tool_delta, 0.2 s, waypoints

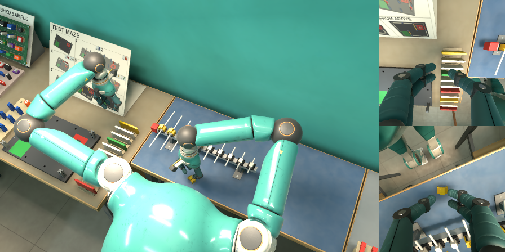R -59 1190 624, -1 100 -1, -68 0 74, 22, tips 0 -20 146, 12 19 147, -12 19 146. L -365 1094 872, 0 100 0, 88 0 -48, 24, tips 0 21 146, 12 -20 147, -12 -20 147. Base. Camera 1262, -4 82 57, 100 5 0

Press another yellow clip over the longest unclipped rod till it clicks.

R500500499500500500501t500500500i500500500m500500500 L500500500500500500499t500501500i500501500m500500500 B500500500
